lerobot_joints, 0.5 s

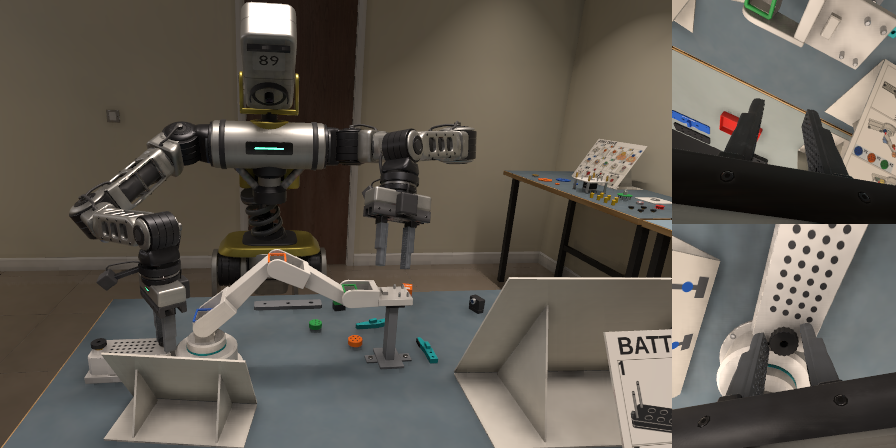R joints 58 32 -58 83 -118 99 101, 504 -188 63, 0 0 -100, -86 -50 0, 31. L joints 100 50 -94 96 -97 70 -121, 557 214 232, 43 -13 -89, -13 97 -20, 37. Torso joints 473. Base. Camera 1268 3 513, -95 14 -28, 14 99 4
{"right_j1.pos": 58.1, "right_j2.pos": 31.9, "right_j3.pos": -58.3, "right_j4.pos": 83.1, "right_j5.pos": -118.3, "right_j6.pos": 98.6, "right_j7.pos": 101.1, "right_grip.pos": 28, "left_j1.pos": 99.9, "left_j2.pos": 49.6, "left_j3.pos": -93.9, "left_j4.pos": 96.3, "left_j5.pos": -97.1, "left_j6.pos": 70.0, "left_j7.pos": -120.9, "left_grip.pos": 34, "t1.pos": 472.8, "forward.pos": 0.0, "left.pos": 0.0, "turn_left.pos": 0.0}

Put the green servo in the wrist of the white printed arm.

{"right_j1.pos": 59.8, "right_j2.pos": 32.6, "right_j3.pos": -57.3, "right_j4.pos": 85.4, "right_j5.pos": -116.8, "right_j6.pos": 101.2, "right_j7.pos": 102.1, "right_grip.pos": 34, "left_j1.pos": 99.9, "left_j2.pos": 49.7, "left_j3.pos": -93.9, "left_j4.pos": 96.4, "left_j5.pos": -97.2, "left_j6.pos": 70.0, "left_j7.pos": -120.9, "left_grip.pos": 34, "t1.pos": 472.9, "forward.pos": 0.0, "left.pos": 0.0, "turn_left.pos": 0.0}
